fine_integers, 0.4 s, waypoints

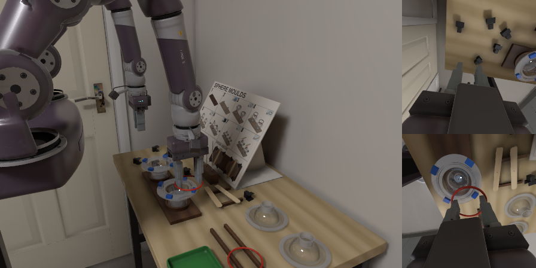R 390 -84 106, 1 0 -100, 100 3 1, 44. L 349 323 133, -1 0 -100, 5 -100 0, 28. Base. Camera 161 -704 483, 37 86 -35, 92 -40 -1
39016,-8411,10627,21811,22476,54,4434,34857,32307,13265,31406,711,-97,2836,0,0,0

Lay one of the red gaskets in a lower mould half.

36923,-4678,9827,21881,22552,23,4611,34849,32313,13259,31413,529,-71,2836,-5,6,1
